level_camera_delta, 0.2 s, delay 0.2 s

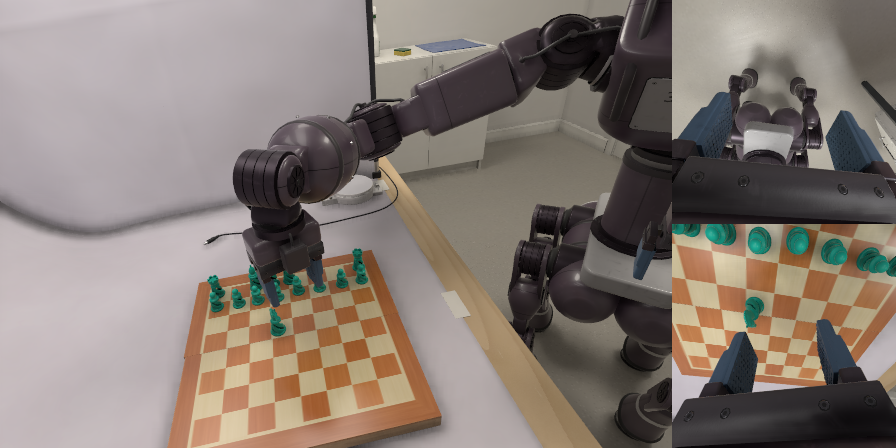R -102 369 404, 0 100 -1, 86 0 50, 60. L 432 375 363, 0 100 0, -82 0 57, 94. Camera 476, -6 55 83, 99 10 0

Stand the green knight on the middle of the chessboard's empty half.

R459505485500500500500 L500501500500500500500
